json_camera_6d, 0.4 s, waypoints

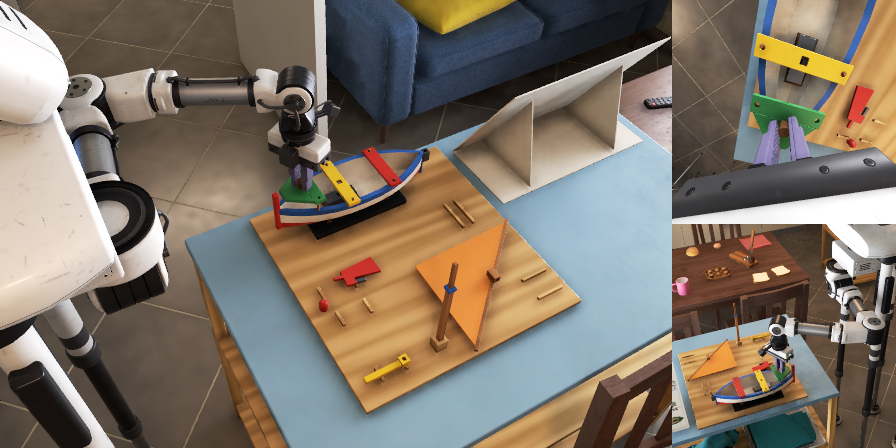R -68 -83 1302, 0 65 76, 85 40 -34, 14. Base. Camera 1073, -1 -66 -76
{"arm": {"position": [-0.068, -0.083, 1.302], "rotation": [0.527, -0.645, 0.554, 0.850, 0.399, -0.344], "gripper": 0.014}, "base": [0.000, 0.000, 0.000]}

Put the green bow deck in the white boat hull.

{"arm": {"position": [-0.069, -0.077, 1.306], "rotation": [0.527, -0.645, 0.554, 0.850, 0.399, -0.344], "gripper": 0.007}, "base": [0.000, 0.000, 0.000]}
